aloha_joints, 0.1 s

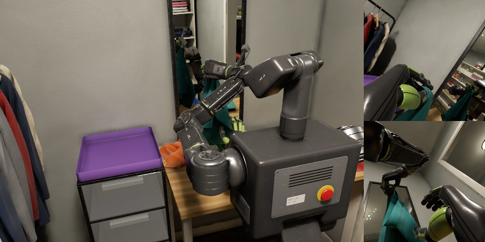R joints 42 8 -79 90 -102 -101 127, 474 -4 1085, 91 -1 41, -35 -53 77, 50, tips 15 14 124, 21 79 125, 4 79 126, -13 80 121, -28 82 109. L joints 86 -1 -56 87 -21 -109 123, 610 22 1313, 97 -11 -21, -17 -94 -29, 0, tips 18 -51 120, 29 -57 126, 3 -51 123, -12 -48 122, -28 -50 109. Torso joints 404. Base. Camera -544 412 1580, 90 -19 -40, -24 -97 -6
[1.500, -0.026, -0.986, 1.518, -0.366, -1.903, 2.150, 0.00, 0.018, -0.051, 0.120, 0.029, -0.057, 0.126, 0.003, -0.051, 0.123, -0.012, -0.048, 0.122, -0.028, -0.050, 0.109, 0.728, 0.133, -1.387, 1.564, -1.773, -1.756, 2.212, 0.52, 0.015, 0.014, 0.124, 0.021, 0.079, 0.125, 0.004, 0.079, 0.126, -0.013, 0.080, 0.121, -0.028, 0.082, 0.109, 0.404, 0.000, 0.000, 0.000]

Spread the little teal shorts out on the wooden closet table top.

[1.521, -0.024, -0.997, 1.524, -0.345, -1.922, 2.156, 0.00, 0.020, -0.072, 0.107, 0.019, -0.036, 0.117, 0.004, -0.045, 0.121, -0.012, -0.048, 0.122, -0.027, -0.050, 0.109, 0.761, 0.116, -1.408, 1.462, -1.857, -1.777, 2.191, 0.52, 0.015, 0.014, 0.124, 0.021, 0.079, 0.125, 0.004, 0.079, 0.125, -0.013, 0.080, 0.121, -0.028, 0.082, 0.109, 0.405, 0.000, 0.000, 0.000]
